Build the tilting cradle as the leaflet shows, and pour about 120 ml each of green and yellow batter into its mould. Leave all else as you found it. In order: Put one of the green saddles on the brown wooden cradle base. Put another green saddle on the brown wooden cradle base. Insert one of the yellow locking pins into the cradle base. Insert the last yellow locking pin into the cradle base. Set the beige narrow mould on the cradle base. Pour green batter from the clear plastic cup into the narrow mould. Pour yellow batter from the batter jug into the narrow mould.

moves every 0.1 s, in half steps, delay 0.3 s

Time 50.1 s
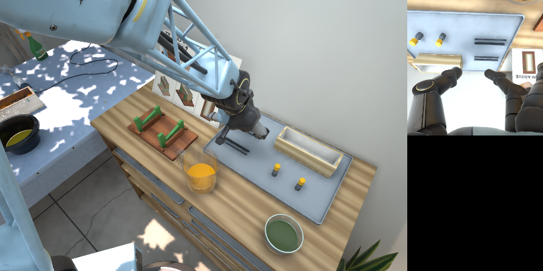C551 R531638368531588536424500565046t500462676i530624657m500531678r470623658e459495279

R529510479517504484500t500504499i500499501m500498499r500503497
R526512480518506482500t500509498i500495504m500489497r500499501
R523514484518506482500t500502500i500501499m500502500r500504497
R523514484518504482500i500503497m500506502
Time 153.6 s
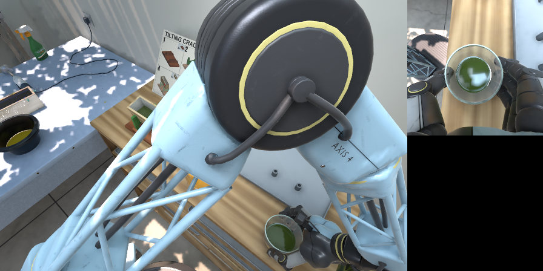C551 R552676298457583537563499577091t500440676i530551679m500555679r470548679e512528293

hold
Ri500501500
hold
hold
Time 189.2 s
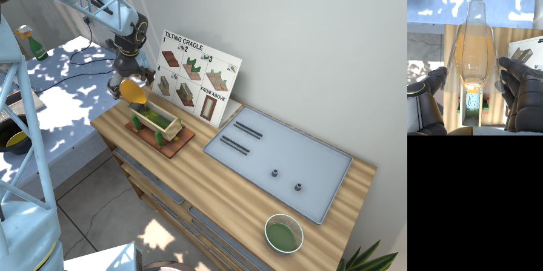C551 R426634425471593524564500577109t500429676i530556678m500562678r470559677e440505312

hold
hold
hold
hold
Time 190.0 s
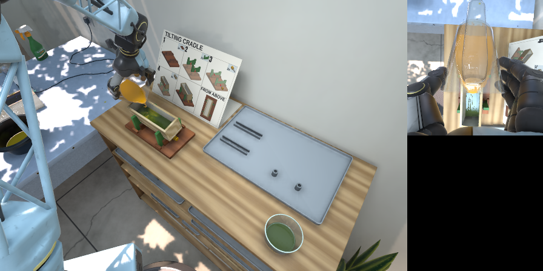C551 R426634425471593524564500577109t500429676i530556678m500562678r470559677e440505312

hold
hold
hold
hold
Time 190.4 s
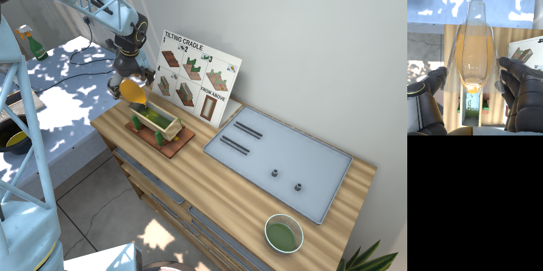C551 R426634425471593524564500577109t500429676i530556678m500562678r470559677e440505312

hold
hold
hold
hold
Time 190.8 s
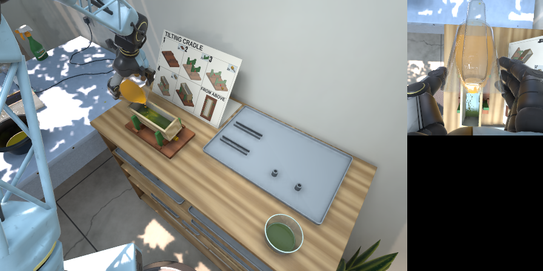C551 R426634425471593524564500577109t500429676i530556678m500562678r470559677e440505312

hold
hold
hold
hold
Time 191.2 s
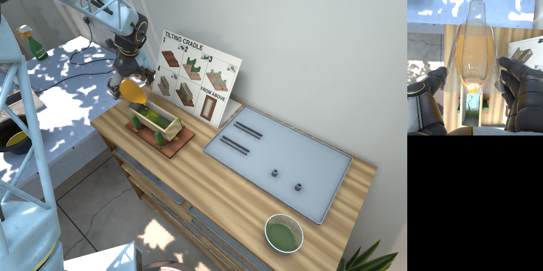C551 R426634425471593524564500577109t500429676i530556678m500562678r470559677e440505312

hold
hold
hold
hold
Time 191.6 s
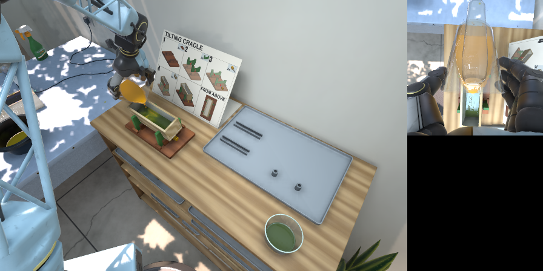C551 R426634425471593524564500577109t500429676i530556678m500562678r470559677e440505312

hold
hold
hold
hold
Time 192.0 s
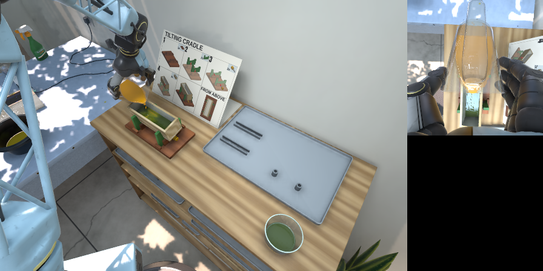C551 R426634425471593524564500577109t500429676i530556678m500562678r470559677e440505312

hold
hold
hold
hold
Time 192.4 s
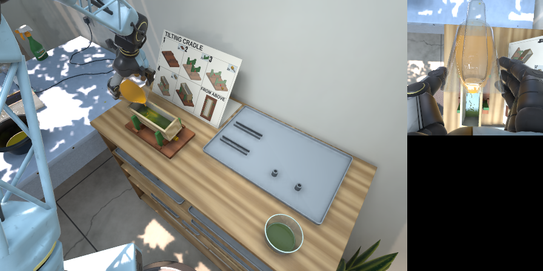C551 R426634425471593524564500577109t500429676i530556678m500562678r470559677e440505312

hold
hold
hold
hold
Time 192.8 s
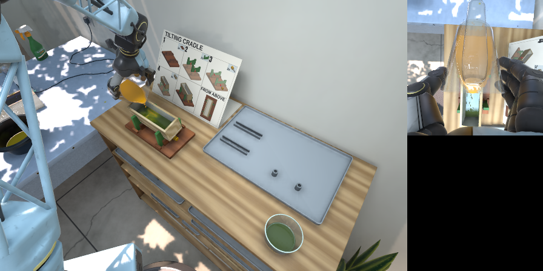C551 R426634425471593524564500577109t500429676i530556678m500562678r470559677e440505312

hold
hold
hold
hold
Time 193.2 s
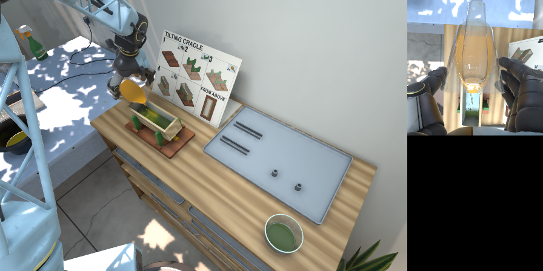C551 R426634425471593524564500577109t500429676i530556678m500562678r470559677e440505312

hold
hold
hold
hold
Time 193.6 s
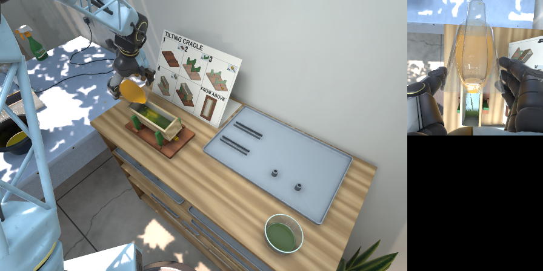C551 R426634425471593524564500577109t500429676i530556678m500562678r470559677e440505312

hold
hold
hold
hold
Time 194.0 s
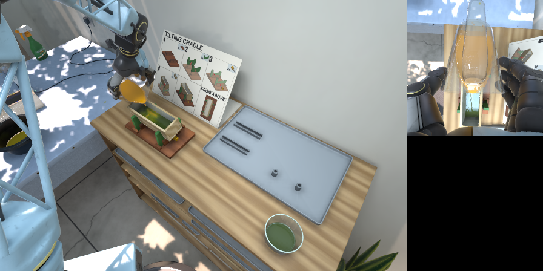C551 R426634425471593524564500577109t500429676i530556678m500562678r470559677e440505312

hold
hold
hold
hold
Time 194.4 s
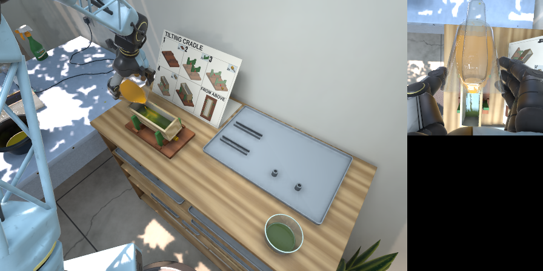C551 R426634425471593524564500577109t500429676i530556678m500562678r470559677e440505312

hold
hold
hold
hold
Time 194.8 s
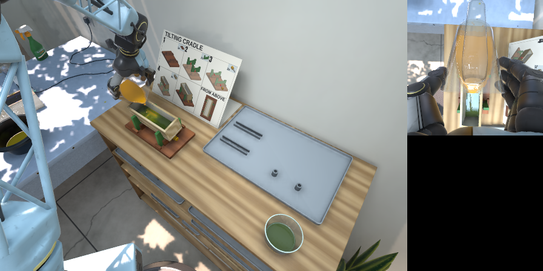C551 R426634425471593524564500577109t500429676i530556678m500562678r470559677e440505312

hold
hold
hold
hold
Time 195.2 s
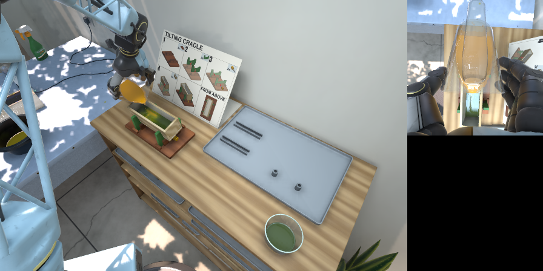C551 R426634425471593524564500577109t500429676i530556678m500562678r470559677e440505312

hold
R501498498501500502500
R501498498503500503500
R502498499503500503500
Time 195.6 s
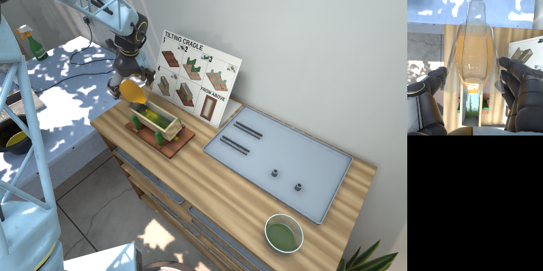C551 R426634425471593524564500577109t500429676i530556678m500562678r470559677e440505312

R502496499503500503500
R502498499503500505500
R503498497503500505500
hold
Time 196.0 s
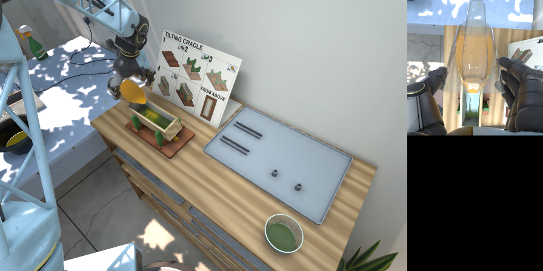C551 R426634425470592525564500577109t500429676i530556678m500562678r470559677e441505312

R501498498503500503500
R501498498
R503498497503500503500
hold
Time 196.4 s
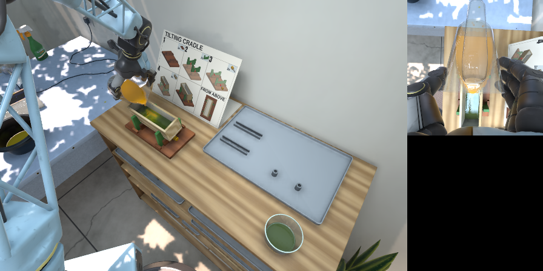C551 R426634424468591527564500577109t500429676i530556678m500562678r470559677e442505311

R501498498501500502500
R500496500501500504500
hold
R502498499
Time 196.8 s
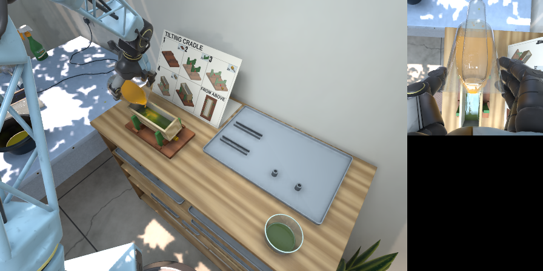C551 R427635424467590528564499577109t500429676i530556678m500562678r470559677e443504311

R501498498502500501500
hold
hold
hold
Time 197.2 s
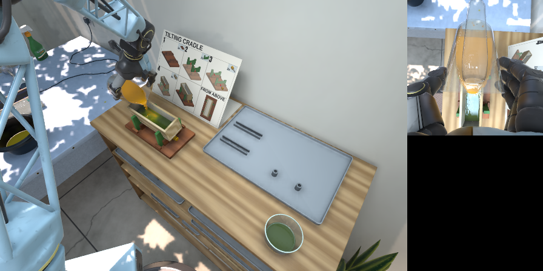C551 R427635424466590528564500577109t500429676i530556678m500562678r470559677e444504311

hold
hold
hold
hold
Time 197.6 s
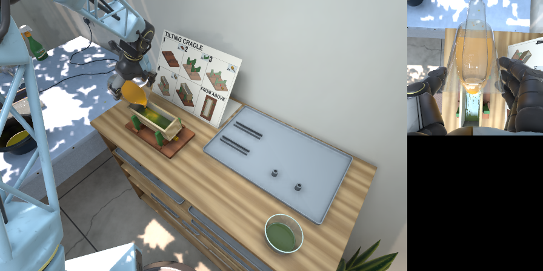C551 R427635424466590529564500577109t500429676i530556678m500562678r470559677e444504311

hold
hold
hold
hold
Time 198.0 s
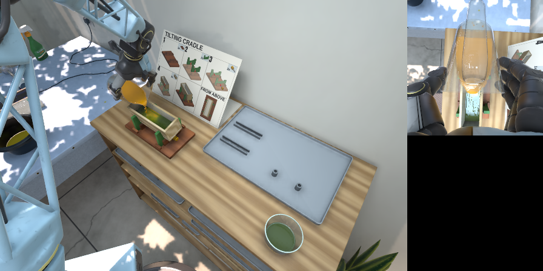C551 R427635424466590529564500577109t500429676i530556678m500562678r470559677e444504311

hold
hold
hold
hold
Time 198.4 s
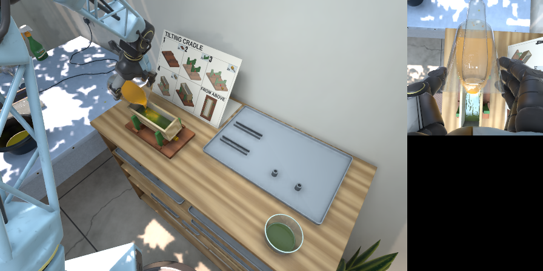C551 R427635424466590529564500577109t500429676i530556678m500562678r470559677e444504311

hold
Rr500487501
hold
hold
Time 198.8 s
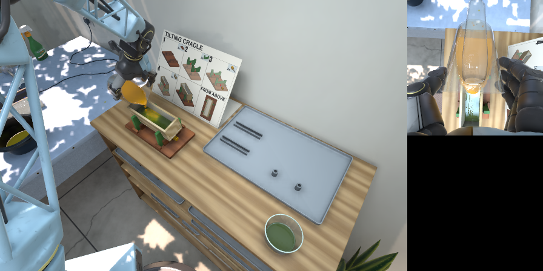C551 R427635424466590529564500577109t500429676i530556678m500562678r470559677e444504311

hold
hold
hold
hold
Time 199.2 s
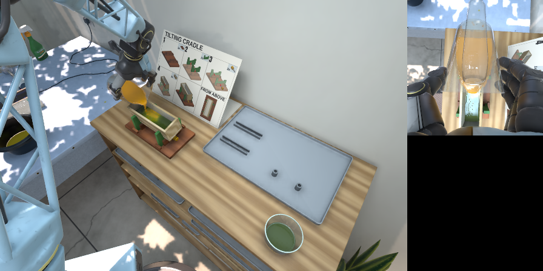C551 R427635424466590529564500577109t500429676i530556678m500562678r470559678e444504311

hold
hold
hold
hold
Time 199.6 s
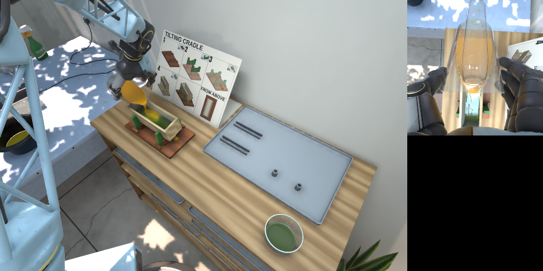C551 R427635424466590529564500577109t500429676i530556678m500562678r470559678e444504311

hold
hold
hold
hold
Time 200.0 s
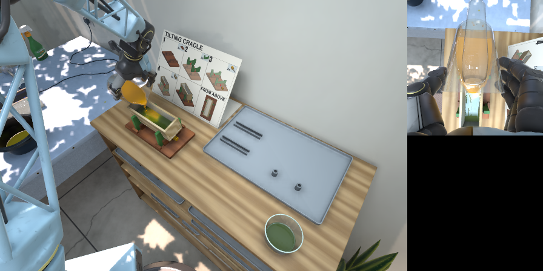C551 R427635424466590529564500577109t500429676i530556678m500562678r470559678e444504311

hold
hold
hold
hold
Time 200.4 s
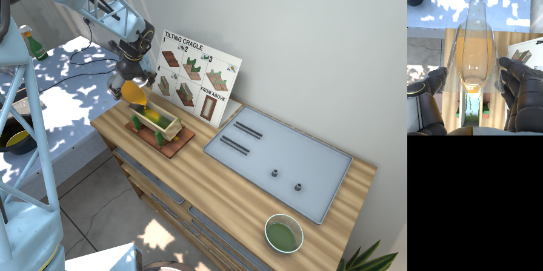C551 R427635424466590529564500577109t500429676i530556678m500562678r470559678e444504311

hold
hold
hold
hold
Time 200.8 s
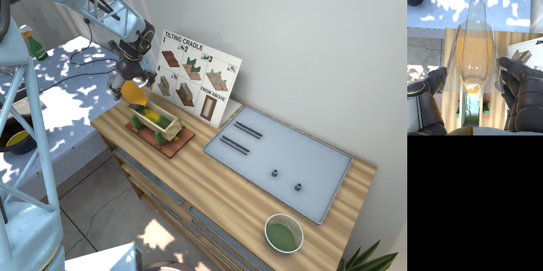C551 R427635424466590529564500577109t500429676i530556678m500562678r470559678e444504311

hold
hold
hold
hold
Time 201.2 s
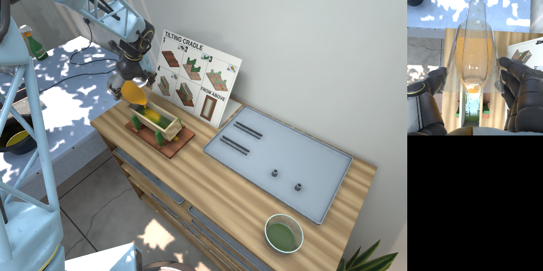C551 R427635424466590529564500577109t500429676i530556678m500562678r470559678e444504311

hold
hold
hold
hold
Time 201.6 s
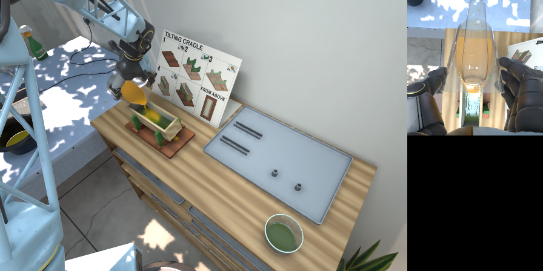C551 R427635424466590529564500577109t500429676i530556678m500562678r470559678e444504311

hold
hold
hold
hold
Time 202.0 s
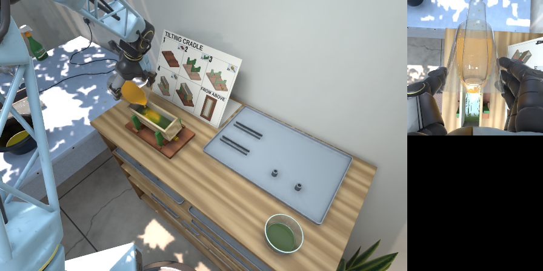C551 R427635424466590529564500577109t500429676i530556678m500562678r470559678e444504311

hold
hold
hold
hold
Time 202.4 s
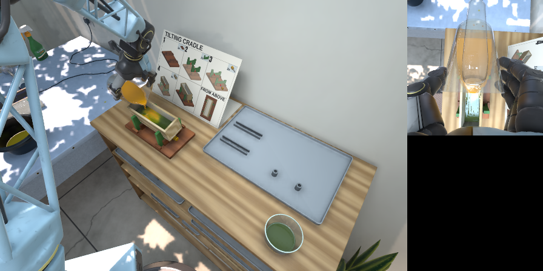C551 R427635424466590529564500577109t500429676i530556678m500562678r470559678e444504311

hold
hold
hold
hold
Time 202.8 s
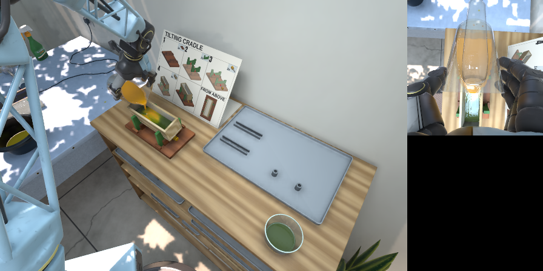C551 R427635424466590529564500577109t500429676i530556678m500562678r470559678e444504311

hold
hold
hold
hold
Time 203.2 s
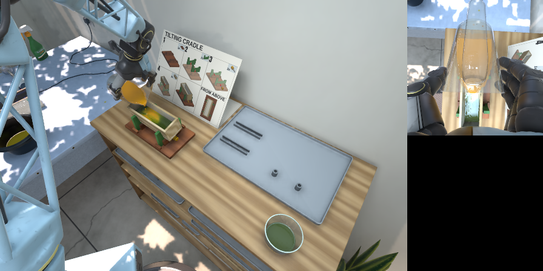C551 R427635424466590529564500577109t500429676i530556678m500562678r470559678e444504311

hold
hold
hold
hold
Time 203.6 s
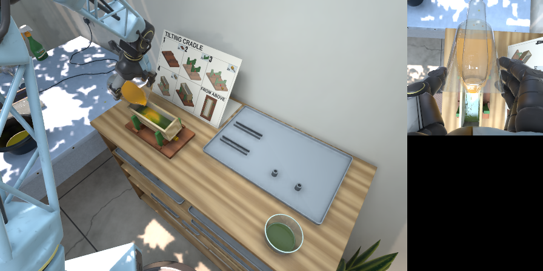C551 R427635424466590529564500577109t500429676i530556678m500562678r470559678e444504311

hold
hold
hold
hold
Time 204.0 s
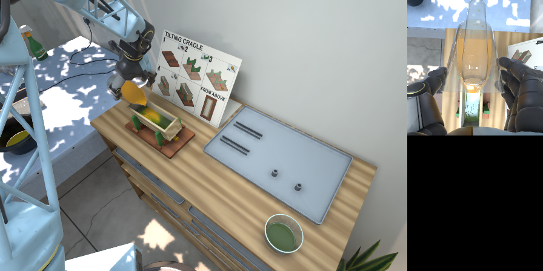C551 R427635424466590529564500577109t500429676i530556678m500562678r470559678e444504311

hold
hold
hold
hold
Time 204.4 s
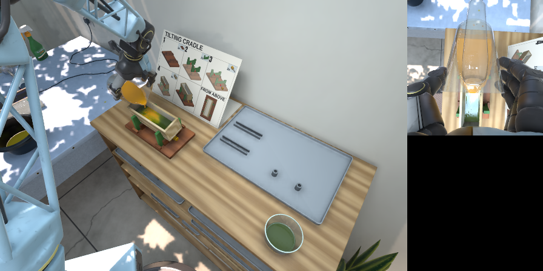C551 R427635424466590529564500577109t500429676i530556678m500562678r470559678e444504311

hold
hold
hold
hold
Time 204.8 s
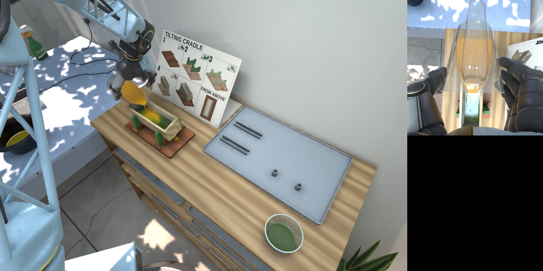C551 R427635424466590529564500577109t500429676i530556678m500562678r470559678e444504311

hold
hold
hold
hold
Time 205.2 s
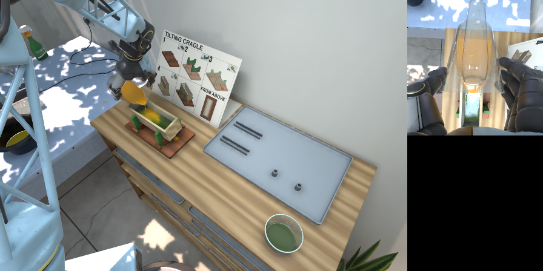C551 R427635424466590529564500577109t500429676i530556678m500562678r470559678e444504311

hold
hold
hold
hold
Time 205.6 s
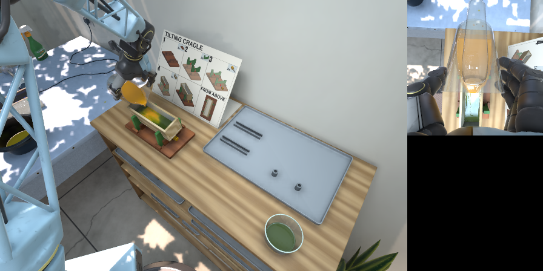C551 R427635424466590529564500577109t500429676i530556678m500562678r470559678e444504311

hold
hold
hold
hold
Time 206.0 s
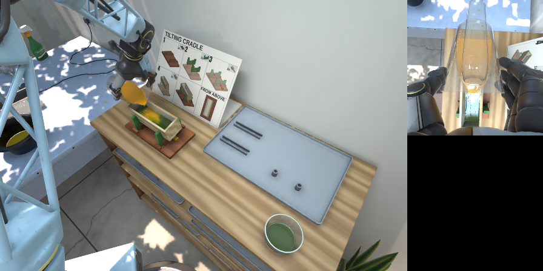C551 R427635424466590529564500577109t500429676i530556678m500562678r470559678e444504311

hold
hold
hold
hold
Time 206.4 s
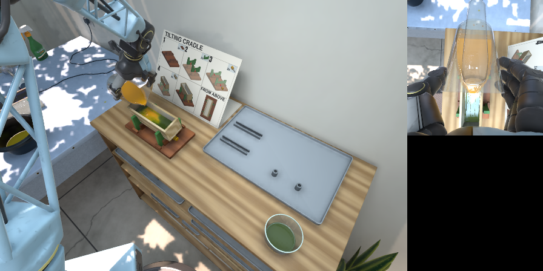C551 R427635424466590529564500577109t500429676i530556678m500562678r470559678e444504311

hold
hold
hold
hold
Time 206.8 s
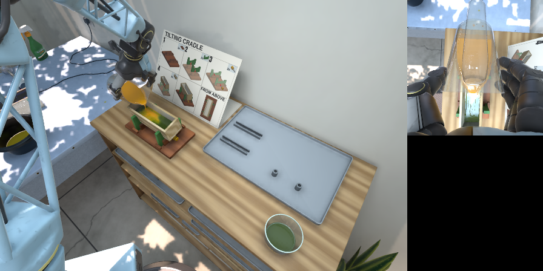C551 R427635424466590529564500577109t500429676i530556678m500562678r470559678e444504311

hold
hold
hold
R495494503495500495500
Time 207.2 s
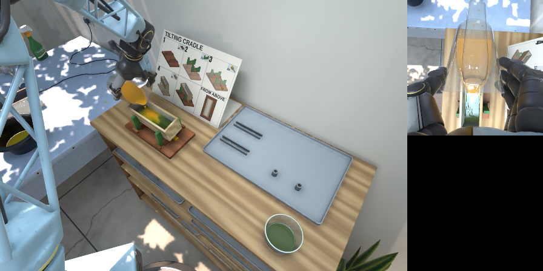C551 R427635424466590529564500577109t500429676i530556678m500562678r470559678e444504311

R492490508489500487500
R487488511486500482500
R489486509485500481500
R492484508485502481500
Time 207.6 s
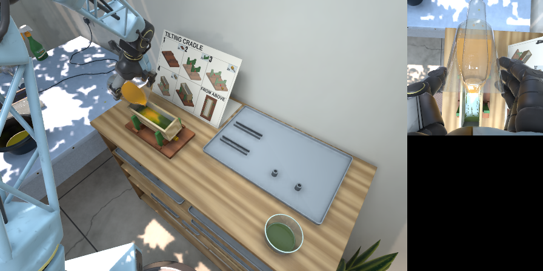C551 R426634424468591526564500577109t500429676i530556678m500562678r470559678e441505312

R492484508485502481500
R490486506488500484500
R493490504489498487500
R497490503493500490500
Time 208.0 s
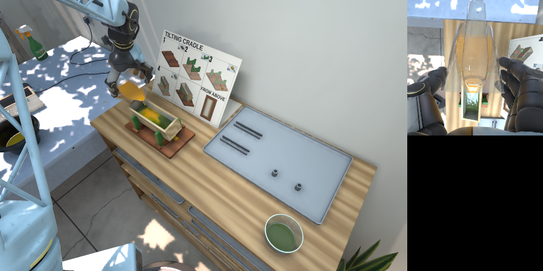C551 R424632426482597516564500577109t500429676i530556678m500562678r470559678e432507316

R497490503494500492500
R498492501495500495500
hold
R500498500501500498500
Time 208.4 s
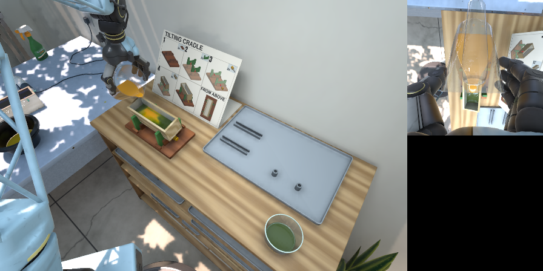C551 R423630427491599508564500577109t500429676i530556678m500562678r470559678e428508318

hold
hold
hold
hold
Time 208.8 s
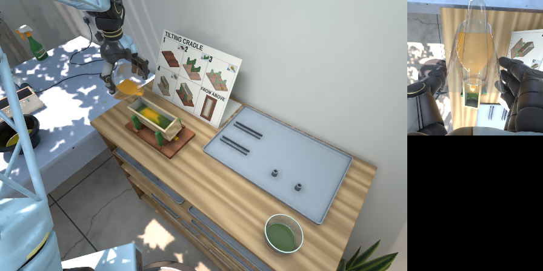C551 R423629427493600506564499577109t500429676i530556678m500562678r470559678e427509319

hold
hold
hold
hold
